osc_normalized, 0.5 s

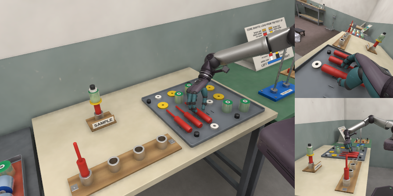R 444 234 41, -38 6 -92, -29 94 17, 37, tips 15 21 124, 24 73 125, 7 73 125, -10 40 66, -22 39 60. Base. Camera -308 597 628, 83 -14 -53, -21 -97 -7

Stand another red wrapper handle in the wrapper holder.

[0.001, -0.002, -0.066, 0.000, 0.000, 0.000, 0.22, 0.000, 0.000, 0.000, 0.000, 0.000, 0.000, 0.000, 0.000, 0.000, 0.000, 0.000, 0.000, 0.000, 0.000, 0.000, 0.000, 0.000, 0.000]
